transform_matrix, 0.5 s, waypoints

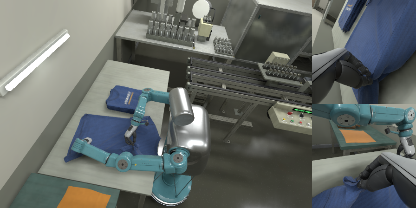R 385 81 136, -32 34 -88, 73 68 0, 0, tips 13 38 125, 22 46 124, 6 51 125. L 696 155 74, 22 11 -97, -1 99 11, 0, tips 16 -35 126, 22 -50 125, 2 -48 126. Base. Camera 267 682 1219, 1 -69 -73, -98 -15 13
right matrix: -0.601 0.732 -0.321 0.385 0.647 0.681 0.342 0.081 0.469 -0.002 -0.883 0.136; gripper: 0.000; thumb: 0.013 0.038 0.125; index: 0.022 0.046 0.124; middle: 0.006 0.051 0.125
left matrix: -0.974 -0.008 0.224 0.696 0.017 0.994 0.111 0.155 -0.224 0.112 -0.968 0.074; gripper: 0.000; thumb: 0.016 -0.035 0.126; index: 0.022 -0.050 0.125; middle: 0.002 -0.048 0.126
base: 0.000 0.000 0.000

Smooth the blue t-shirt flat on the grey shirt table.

right matrix: -0.497 0.801 -0.333 0.388 0.665 0.599 0.447 0.038 0.557 0.001 -0.830 0.104; thumb: 0.019 0.070 0.110; index: 0.019 0.029 0.116; middle: 0.005 0.041 0.120
left matrix: -0.964 -0.005 0.265 0.696 0.037 0.987 0.156 0.132 -0.262 0.161 -0.952 0.060; thumb: 0.019 -0.069 0.110; index: 0.018 -0.028 0.114; middle: 0.005 -0.037 0.120
